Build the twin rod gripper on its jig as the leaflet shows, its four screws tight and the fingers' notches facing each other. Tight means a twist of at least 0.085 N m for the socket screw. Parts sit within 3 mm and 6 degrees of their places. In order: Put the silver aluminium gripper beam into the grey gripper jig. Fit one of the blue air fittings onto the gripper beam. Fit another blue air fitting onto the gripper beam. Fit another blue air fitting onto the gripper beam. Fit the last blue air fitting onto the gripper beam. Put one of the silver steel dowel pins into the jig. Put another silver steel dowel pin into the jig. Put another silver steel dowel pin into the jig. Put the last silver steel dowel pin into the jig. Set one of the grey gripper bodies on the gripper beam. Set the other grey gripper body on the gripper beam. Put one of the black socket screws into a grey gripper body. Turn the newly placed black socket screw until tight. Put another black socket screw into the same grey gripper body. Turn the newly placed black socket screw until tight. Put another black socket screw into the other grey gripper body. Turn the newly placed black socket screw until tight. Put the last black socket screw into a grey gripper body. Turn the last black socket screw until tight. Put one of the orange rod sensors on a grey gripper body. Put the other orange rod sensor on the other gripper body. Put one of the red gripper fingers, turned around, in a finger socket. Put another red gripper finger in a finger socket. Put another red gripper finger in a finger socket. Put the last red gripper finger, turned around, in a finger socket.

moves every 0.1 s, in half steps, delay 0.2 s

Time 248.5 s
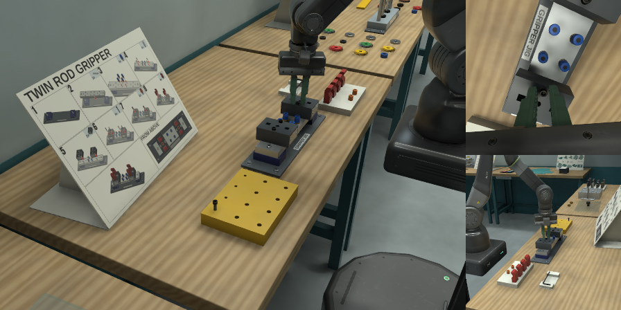C532 R546631527500600500402500479015e596496511

R502500501500480500500
R502500501
hold
R502498501499500502485
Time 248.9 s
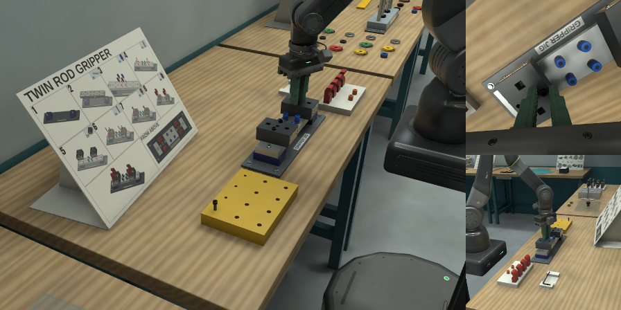C532 R546631527500600500417500444015e596496511

hold
hold
hold
hold
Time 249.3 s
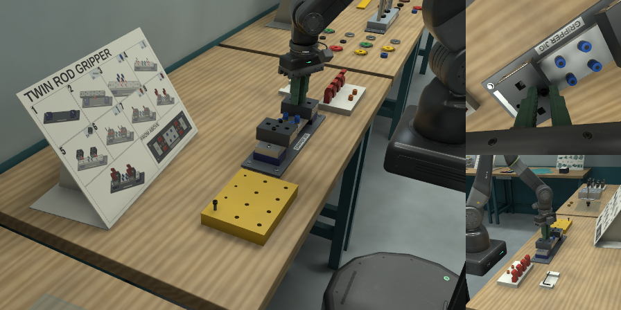C532 R546630527499600499417499444008e596496511

hold
R502500501500508500500
R502500501500546500500
R502500501500588500500
R502500501501606498500
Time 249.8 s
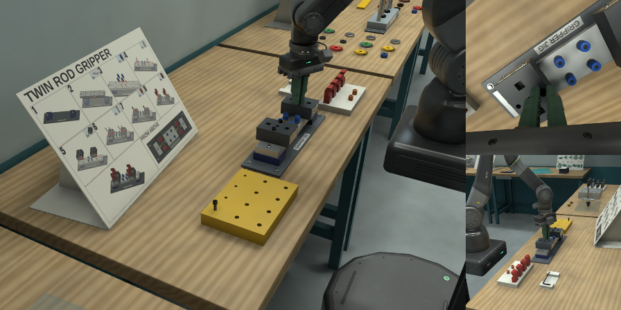C532 R546630526499600499416499446008e596496511

R502500501501608498500
R502500501500608500500
R502500501500608500500
R502500501500610500500
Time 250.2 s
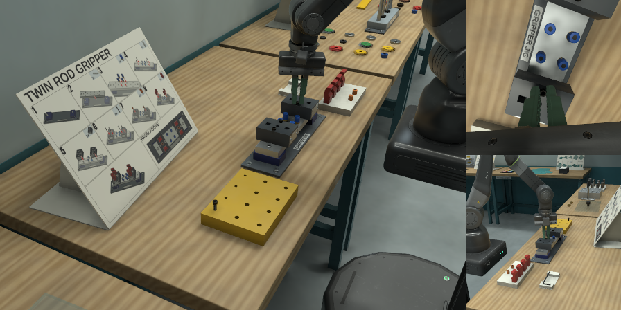C532 R546630527500600500404500527008e596496511

R502500501500610500500
R502500501500608500500
R502500501500608500500
R502500501500608500500
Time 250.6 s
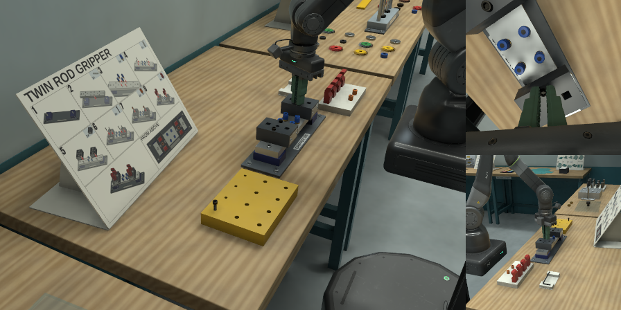C532 R546630527500600500456500590008e596496511

R502500501500608500500
R502500501500610500500
R502500501500610500500
R502500501500610500500
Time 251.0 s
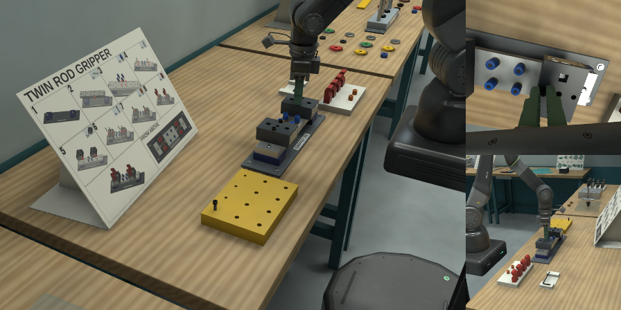C532 R546631527500600500527500596008e596496511

R502500501500610500500
R502500501500610500500
R502500501500610500500
R502500501500608500500
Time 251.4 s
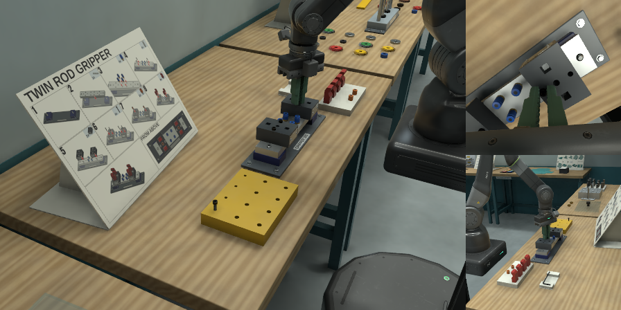C532 R546631526500600500594500534009e596496511

R502500501500600500500
R502498501500564500500
hold
R502498501500504500500
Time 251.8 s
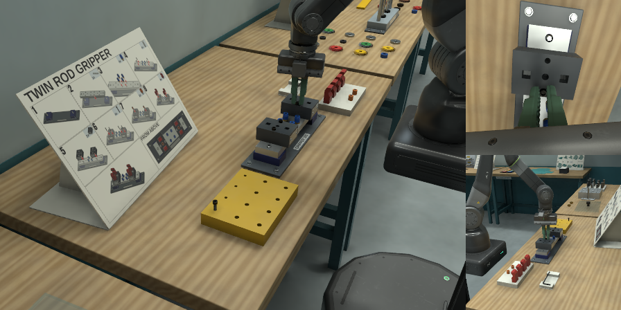C532 R546631527500600500592500460009e596496511

hold
R502498501500500500513
hold
hold
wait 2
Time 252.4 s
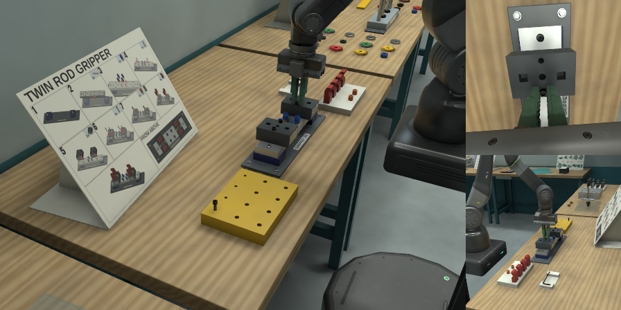C532 R546631527500600500590500457009e596496511

R502500501
R502496501
R498480495500496500500
R491462482500484500500
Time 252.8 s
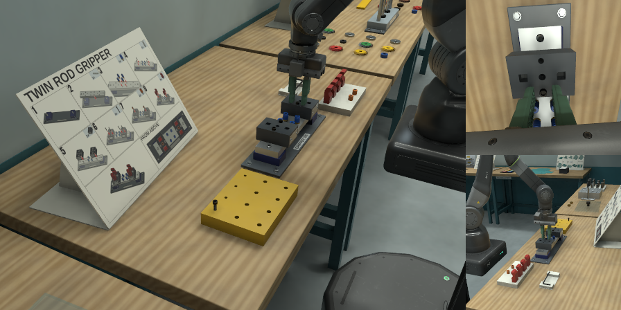C532 R546630527500600500590500457022e596496511

R475460449500452500500
R457466415500422500500
R447476397500404500500
R444486392500398500500
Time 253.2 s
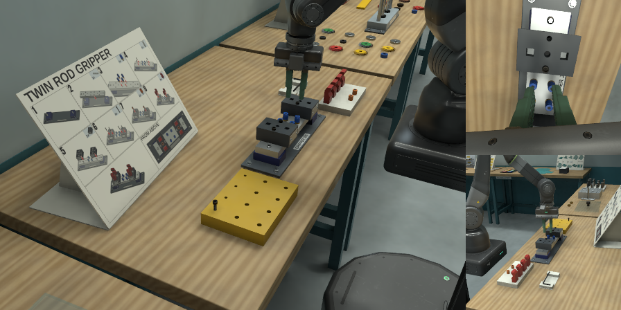C532 R540622516500600500600500490022e600494507

R443494389499396502500
R442500387497394501500
R442504387498394499500
R441508389498394499500
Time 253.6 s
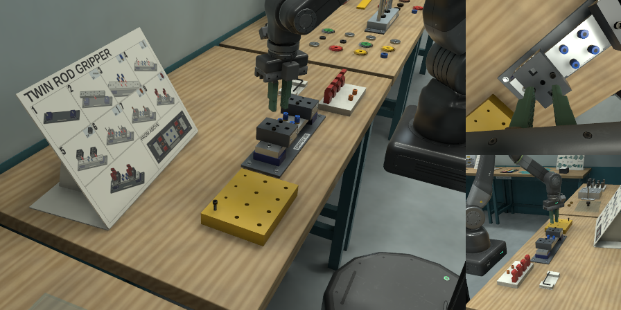C532 R527621491500600500576500564022e594498497

R441512389498394499500
R443514389499396502500
R444518392499396502500
R444520392498396499500
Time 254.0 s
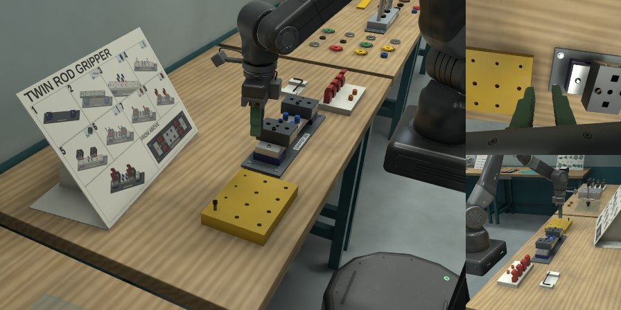C532 R513623466500600500506500600022e583506484

R444526392498398499500
R445534396499402502500
R454544412499416502500
R466550433497434501500
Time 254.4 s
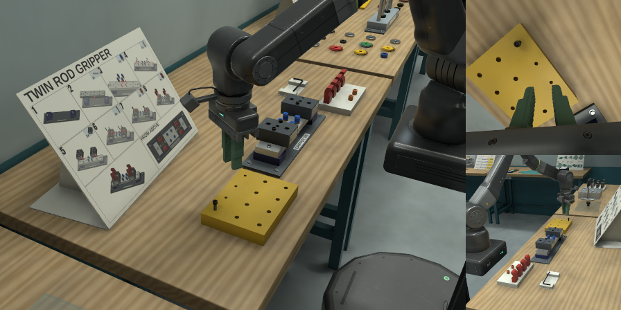C532 R501629442500600501434500575022e573520470

R483546464497464501500
R494538492499488502500
R501520503
hold
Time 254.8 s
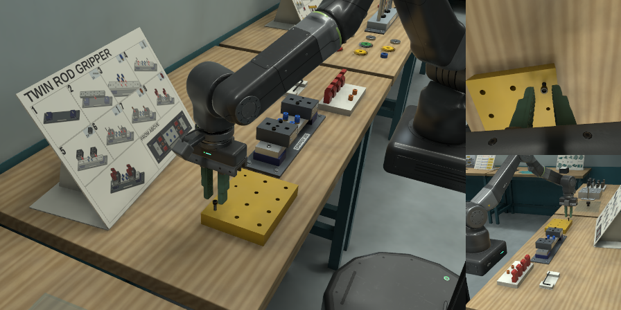C532 R495638433500600500414500550022e568528463

R502500501
hold
hold
hold
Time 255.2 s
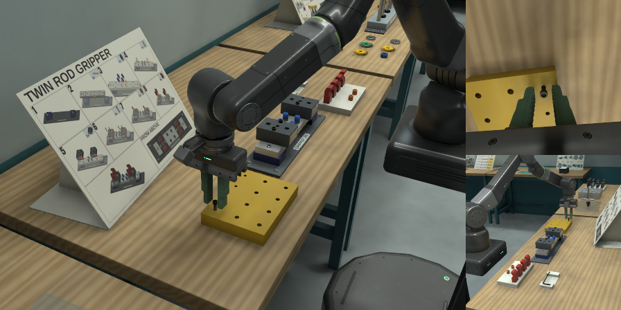C532 R495641433500600500413500550022e567530463

R501496503500500500478
hold
R502498501
hold
hold
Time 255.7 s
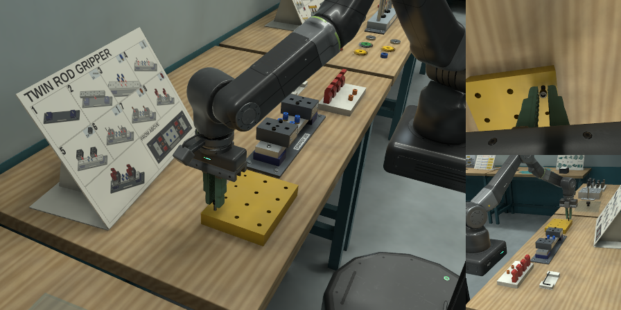C532 R495640433500600500413500550009e567530463

hold
R502488501
R502470501
R504454506500498500500
R509446516500494500500
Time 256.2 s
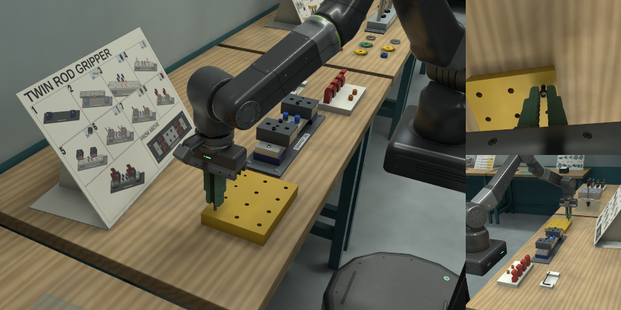C532 R495639433500600500413500550009e567530463

R521442537500484500500
R538444568500468500500
R547450590500456500500
R553458599500452500500
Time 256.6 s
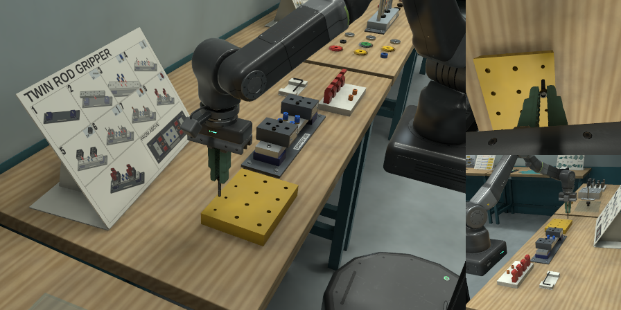C532 R500626441500600500407500538009e574518470

R556464602501452498500
R556468602501450498500
R555472604502450501500
R555476604502450501500
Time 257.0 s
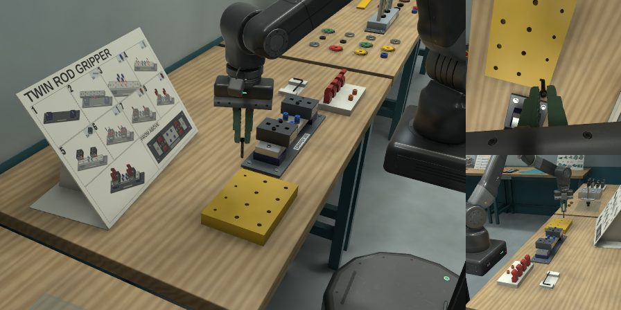C532 R512618463500600499400500501009e585505484

R557478604501448498500
R555480604500448500500
R556482606502450501500
R556484606502450501500
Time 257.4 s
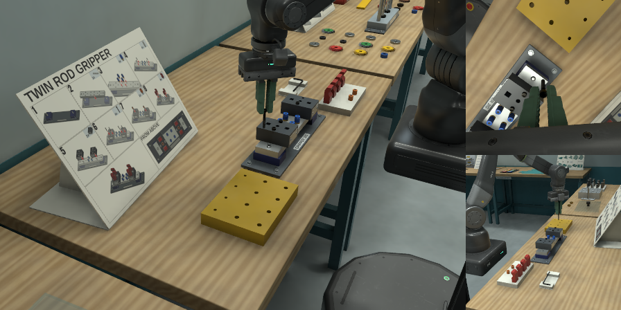C532 R522613483500600499406500467009e593499493

R556486606502448501500
R556490606503448499500
R556494606501448498500
R556498606500448500500
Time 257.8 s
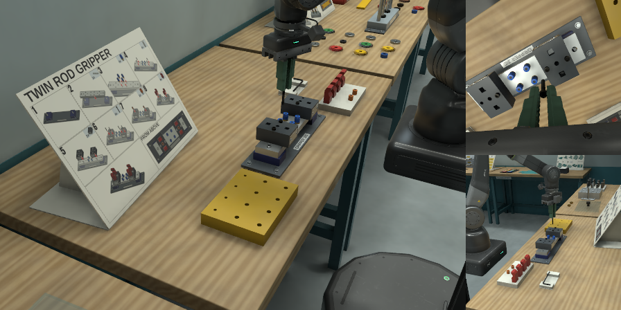C532 R537610509500600499429499429009e608492506

R552506601502452501500
R547518590502456501500
R536528568503466499500
R517534538503482499500
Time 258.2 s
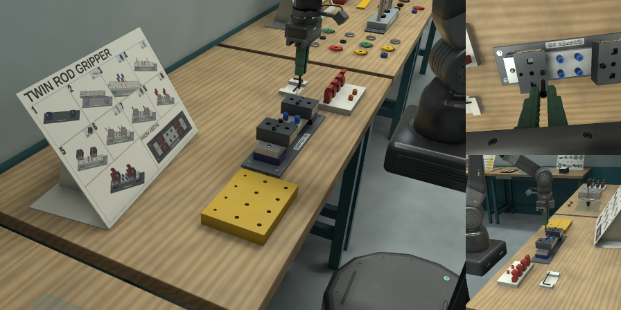C532 R548612531500600499460499408009e614490513

R504526514
R501512503
hold
hold
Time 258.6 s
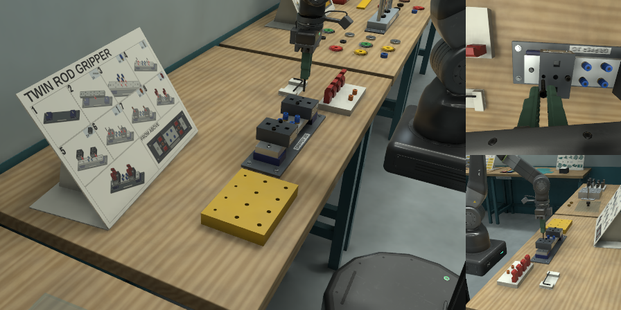C532 R550617536500600500467500406009e610491514

hold
R500508500
R500514500
R500516500
R502514501
